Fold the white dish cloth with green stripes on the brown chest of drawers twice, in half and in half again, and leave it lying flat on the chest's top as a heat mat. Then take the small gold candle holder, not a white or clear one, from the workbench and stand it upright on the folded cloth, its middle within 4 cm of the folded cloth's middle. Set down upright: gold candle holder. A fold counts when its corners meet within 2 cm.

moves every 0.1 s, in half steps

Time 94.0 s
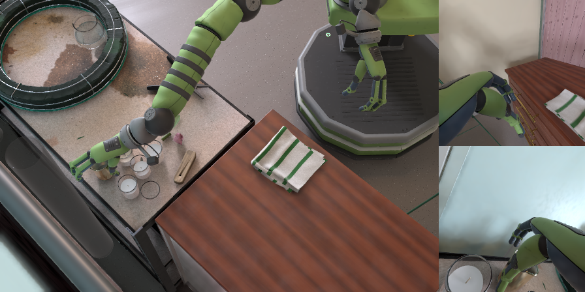C564 R406831395458590487415456473083t515488643i523585644m506585644e504771489 L578816440473589464444516581055t515494646i523424644m506423644e648712514

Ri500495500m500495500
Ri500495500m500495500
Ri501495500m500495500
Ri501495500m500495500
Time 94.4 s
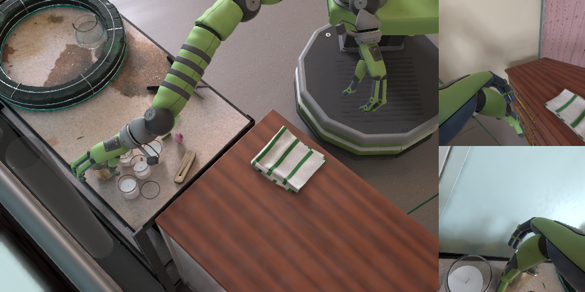C564 R406831395458590487415456473077t515487642i523579644m506579644e504771489 L578816440473589464444516581055t515494646i523424644m506423644e648712514

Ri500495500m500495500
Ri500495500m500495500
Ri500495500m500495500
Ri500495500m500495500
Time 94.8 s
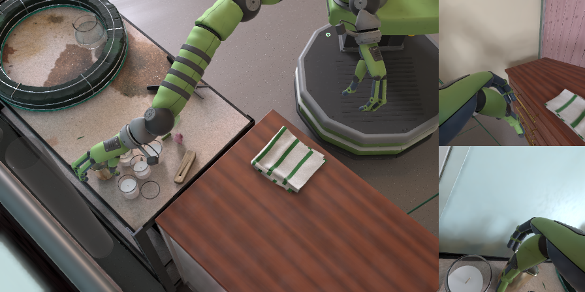C564 R406831395458590487415456473070t515487642i523573644m506572644e504771489 L578816440473589464444516581055t515494646i523424644m506423644e648712514

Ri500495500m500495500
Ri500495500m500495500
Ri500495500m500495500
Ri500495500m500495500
